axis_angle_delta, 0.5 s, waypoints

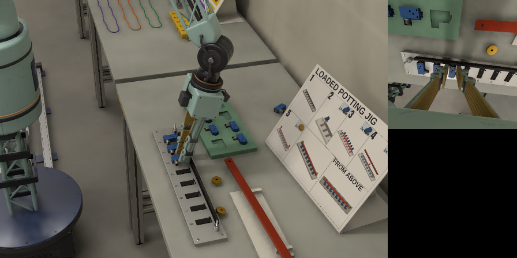R 540 -586 897, -25 1 -97, -3 -100 0, 26. Base. Camera 179 -1823 1957, 24 76 -60, 96 -29 2

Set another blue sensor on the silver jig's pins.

position: 0.1 0.1 1.1; rotation: -0.42 -0.39 -0.82 0.6
base: 0.0 0.0 0.0
